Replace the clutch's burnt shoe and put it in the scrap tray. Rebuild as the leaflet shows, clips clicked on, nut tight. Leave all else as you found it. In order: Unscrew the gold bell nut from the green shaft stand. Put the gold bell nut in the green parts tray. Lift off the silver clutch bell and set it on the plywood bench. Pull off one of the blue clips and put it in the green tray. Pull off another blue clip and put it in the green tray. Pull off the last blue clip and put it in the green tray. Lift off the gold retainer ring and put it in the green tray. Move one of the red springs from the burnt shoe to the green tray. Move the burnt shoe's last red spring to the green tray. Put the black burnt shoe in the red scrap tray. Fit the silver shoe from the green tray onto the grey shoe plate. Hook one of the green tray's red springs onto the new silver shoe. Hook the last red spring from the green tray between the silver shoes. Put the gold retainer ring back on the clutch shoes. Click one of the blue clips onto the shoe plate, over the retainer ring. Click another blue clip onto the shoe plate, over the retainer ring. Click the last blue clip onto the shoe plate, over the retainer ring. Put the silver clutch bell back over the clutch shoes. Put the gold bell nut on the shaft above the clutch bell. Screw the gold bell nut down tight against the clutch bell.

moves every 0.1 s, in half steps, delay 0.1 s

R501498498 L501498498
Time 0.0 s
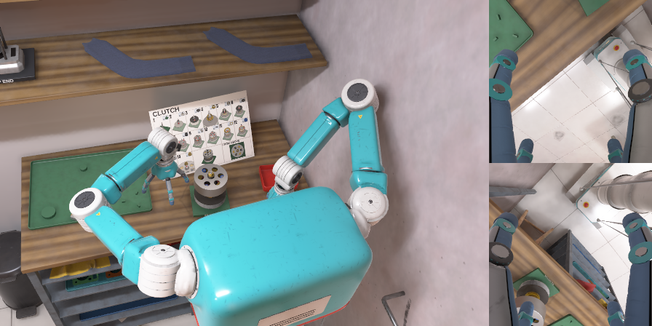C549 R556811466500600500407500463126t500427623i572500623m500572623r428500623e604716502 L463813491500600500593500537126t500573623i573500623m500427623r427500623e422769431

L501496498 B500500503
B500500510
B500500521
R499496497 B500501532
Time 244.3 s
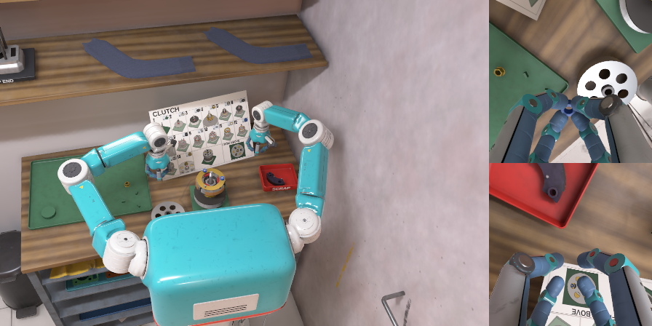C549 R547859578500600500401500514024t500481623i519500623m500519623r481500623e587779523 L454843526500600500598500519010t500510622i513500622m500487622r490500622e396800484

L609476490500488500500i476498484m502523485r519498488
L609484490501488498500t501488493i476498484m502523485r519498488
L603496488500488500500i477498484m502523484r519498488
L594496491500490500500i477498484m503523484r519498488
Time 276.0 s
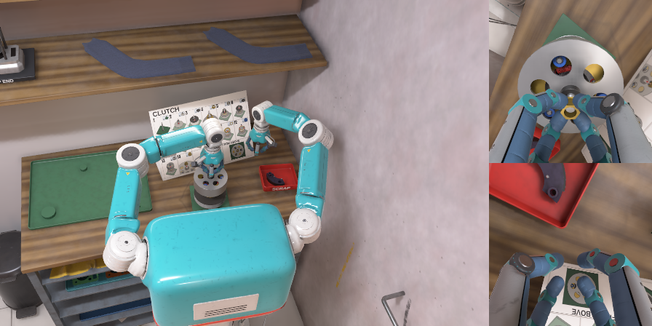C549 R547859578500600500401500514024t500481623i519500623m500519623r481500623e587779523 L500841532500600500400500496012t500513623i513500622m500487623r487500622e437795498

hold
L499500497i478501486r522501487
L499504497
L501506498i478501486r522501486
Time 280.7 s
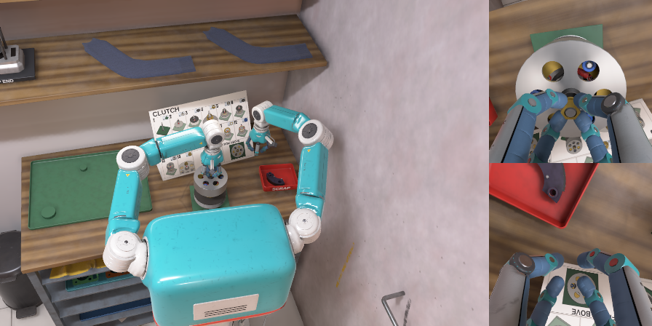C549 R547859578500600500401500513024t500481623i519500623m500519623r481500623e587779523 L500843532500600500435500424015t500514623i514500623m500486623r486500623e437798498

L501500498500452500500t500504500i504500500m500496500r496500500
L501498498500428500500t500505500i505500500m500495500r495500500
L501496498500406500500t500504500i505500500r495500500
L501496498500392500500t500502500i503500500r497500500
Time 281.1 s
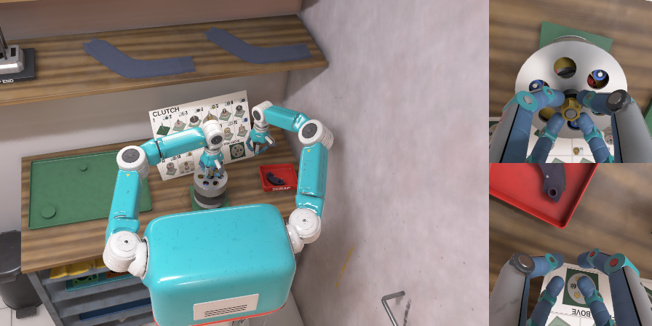C549 R547859578500600500401500513024t500481623i519500623m500519623r481500623e587779523 L500843532500600500472500404024t500519623i518500623m500482623r482500623e437798498

L499496497500386500500
L499496497502384501500
L501496498502382501500
L501496498500384500500e500508500
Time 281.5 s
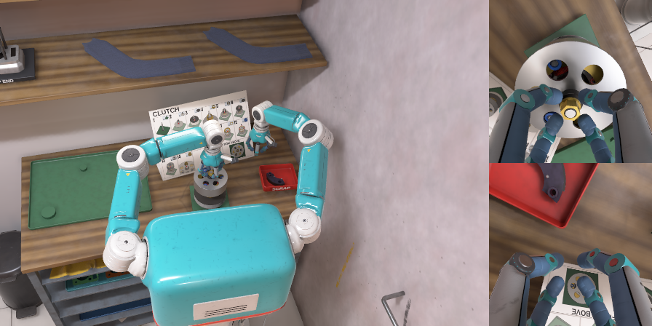C549 R547859578500600500401500513024t500481623i519500623m500519623r481500623e587779523 L500843532500600500554500416027t500520623i520500623m500480623r480500623e437797498

L499496497500384500500
L499496497500384500500
L501496498502384501500
L501496498502384501500
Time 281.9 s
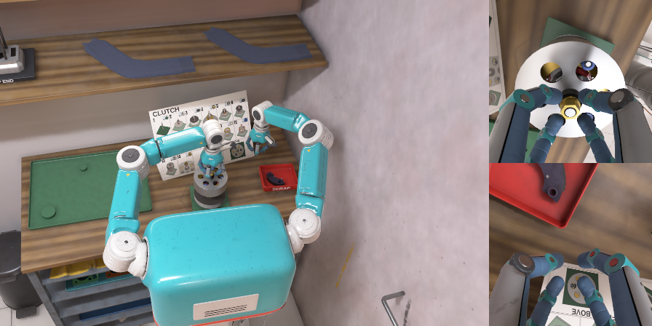C549 R547859578500600500401500513024t500481623i519500623m500519623r481500623e587779523 L500843532500600500599500487027t500520623i520500623m500480623r480500623e437798498

L501496498500382500500
L501496498501384498500
L499496497502384501500
L499496497502384501500
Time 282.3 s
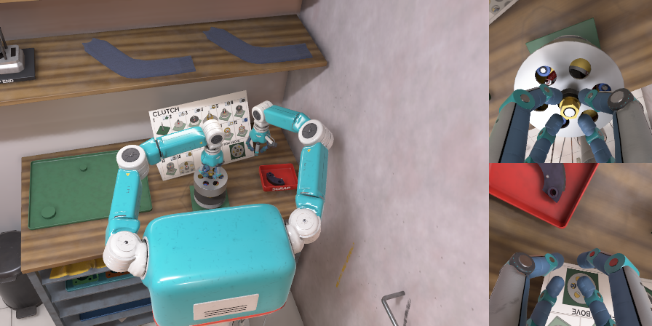C549 R547859578500600500401500513024t500481623i519500623m500519623r481500623e587779523 L500843532500600500574500568027t500520623i520500623m500480623r480500623e437797498

L500496500500382500500
L500496500500382500500
L499496497500384500500
Re500500500 L499496497500382500500e500504500
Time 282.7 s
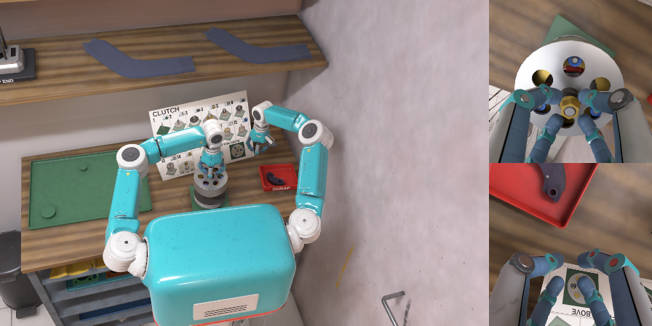C549 R547859578500600500401500514024t500481623i519500623m500519623r481500623e587779523 L500842532500600500495500600027t500520623i520500623m500480623r480500623e437796498

L501496498500382500500
L501498498500384500500
L501498498502384501500
L499496497502392501500
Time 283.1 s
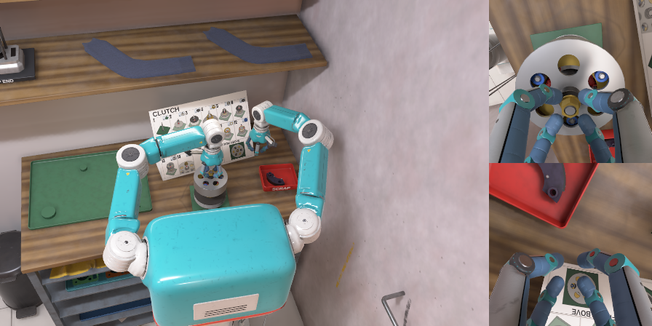C549 R547859578500600500401500514024t500481623i519500623m500519623r481500623e587779523 L500842532500600500420500560027t500520623i520500623m500480623r480500623e437796498

L499496497500432500500
hold
L501498498500496500500
hold
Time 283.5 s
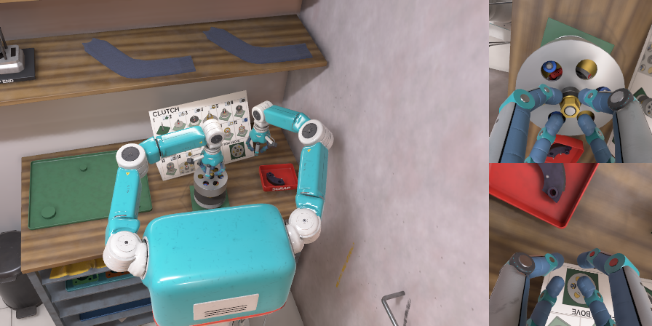C549 R547859578500600500401500513024t500481623i519500623m500519623r481500623e587779523 L500842532500600500403500523027t500520623i520500623m500480623r480500623e436795498

hold
Lt500496500i497500500m500504500r503500500
Lt500495500i496500500r504500500
Lt500495500m500504500
Lt500495500i496500500m500505500r504500500
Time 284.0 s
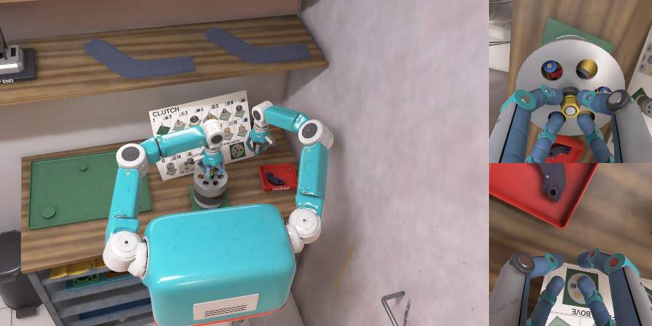C549 R547859578500600500401500513024t500481623i519500623m500519623r481500623e587779523 L500842532500600500403500523022t500517623i519500623m500482623r481500623e437795498

Lt500495500i496500500m500505500r504500500
Lt500500499i496500500m500505500r504500500
Lt500501499i496500500m500501500r504500500
Lt500497499i499500500m500502499r501500500
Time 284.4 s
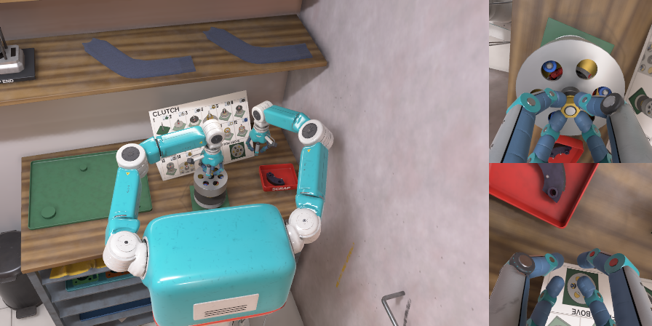C549 R547859578500600500401500513024t500481623i519500623m500519623r481500623e587779523 L500842532500600500403500523016t500515623i515500623m500486624r485500623e437795498

Lt500490496i491500495m500511494r509500495
Lt500484493i481500489m500520489r519500489
Lt500482490i476500485m500525484r524500485
Lr522500486
L501496498500508500500i478500486
L501496498500548500500m500523485
L501496498500590500500
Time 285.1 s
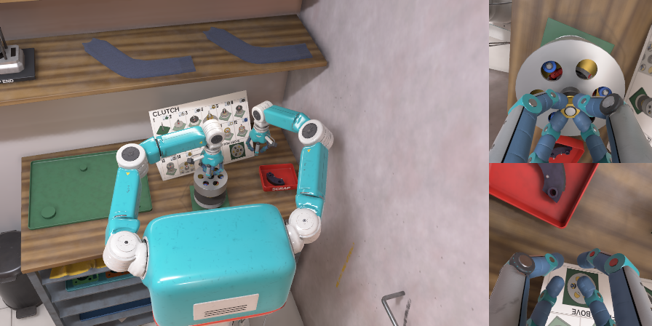C549 R547859578500600500401500513024t500481623i519500623m500519623r481500623e587779523 L500842532500600500403500525012t500512623i513500622m500487623r487500622e437795498

L501496498500610500500
L501496498500614500500
L501496498500616500500
L501496498500614500500
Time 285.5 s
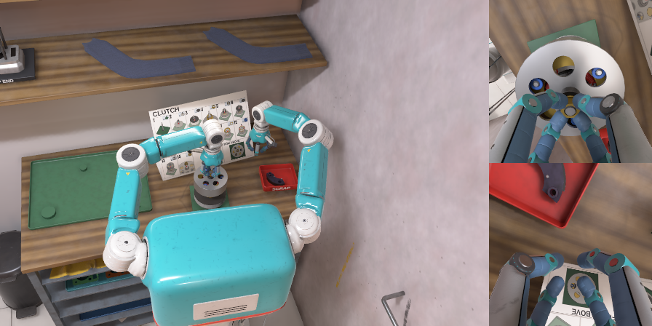C549 R547859578500600500401500513024t500481623i519500623m500519623r481500623e587779523 L500842532500600500447500585012t500512623i513500622m500487623r487500622e437796498

L501496498500614500500
L501496498500616500500
L501496498500616500500
L501496498500614500500
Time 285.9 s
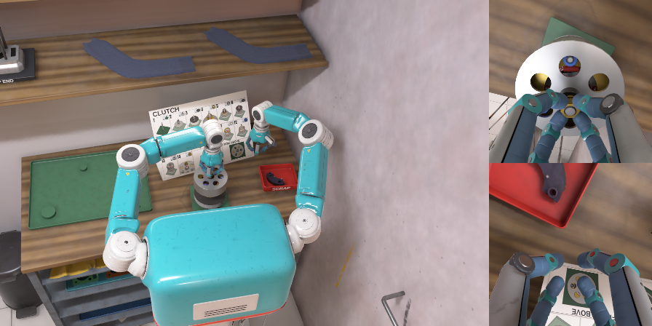C549 R547859578500600500401500513024t500481623i519500623m500519623r481500623e587779523 L500842532500600500530500596012t500512623i513500622m500487623r487500622e437796498

L501496498500616500500
L501496498500616500500
L501496498500616500500
L501496498500614500500e500508500
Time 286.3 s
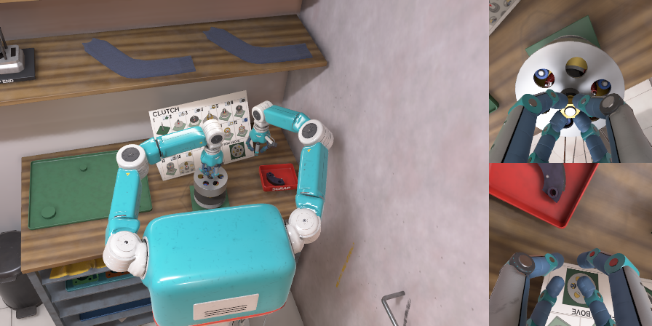C549 R547859578500600500401500514024t500481623i519500623m500519623r481500623e587779523 L500842532500600500592500540012t500512623i513500622m500487623r487500622e437796498

L501496498500614500500t500483489i479499486r521499487
L501496498500616500500i479499486r521499487
L501496498500616500500i479499486r521499486
L501496498500616500500i479499487r521499487
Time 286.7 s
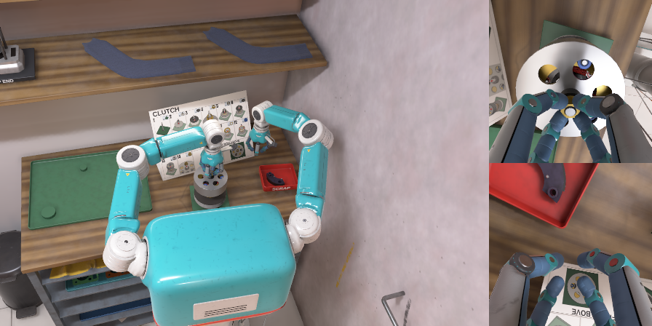C549 R547859578500600500401500514024t500481623i519500623m500519623r481500623e587779523 L500842532500600500590500457012t500512623i513500622m500487623r487500622e437797498

L501496498500616500500i479499487r521499487
L501496498500616500500i479498487r521498487
L501496498500614500500i479498487r521498487
L501496498500614500500i479498487r521498487
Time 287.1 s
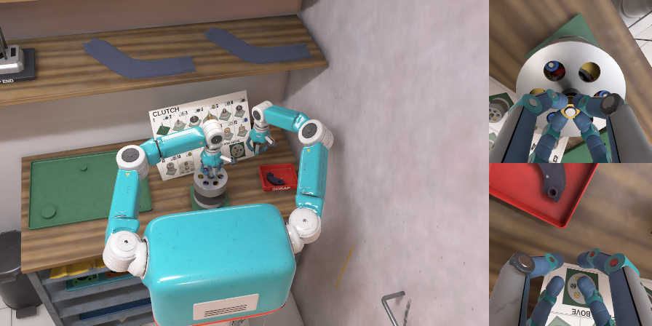C549 R547859578500600500401500514024t500481623i519500623m500519623r481500623e587779523 L500843532500600500525500403012t500512623i513500622m500487623r487500622e437797498

L501496498500616500500i479498487r521498487
L501496498500608500500t500482489i479498487r521498487
L501496498500568500500i479498487r521498487
Li479498487r521498487
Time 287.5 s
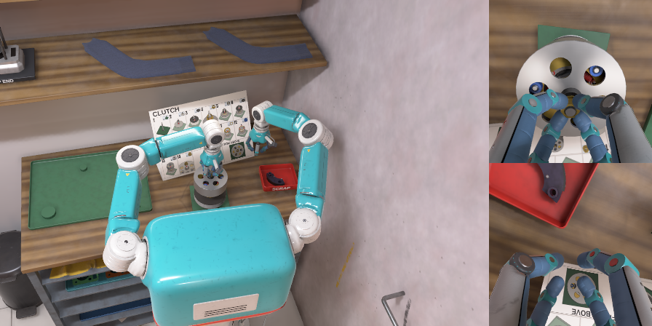C549 R547859578500600500401500513024t500481623i519500623m500519623r481500623e587779523 L500843532500600500445500416012t500512623i513500622m500487623r487500622e436797498

L501496498500504500500i479498487r521498487
Li479498487r521498487
Li479498487r521498487
Lt500486492i484498491m500518490r516498491
L501496498500496500500t500495497i494499497m500506497r506499497
